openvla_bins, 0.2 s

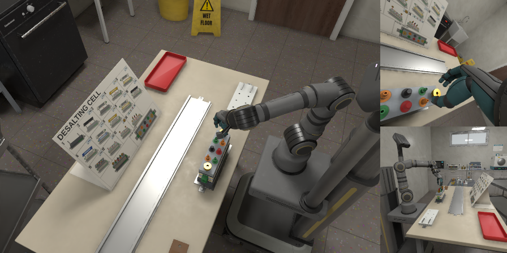R 113 11 1062, 0 60 80, -36 -75 56, 34, tips 13 16 105, 21 62 106, 5 63 105. Base. Camera 1033, 0 -60 -80

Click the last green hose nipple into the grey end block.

147 125 125 128 111 106 107 128 128 128 127 129 128 128 128 128 128 128 128
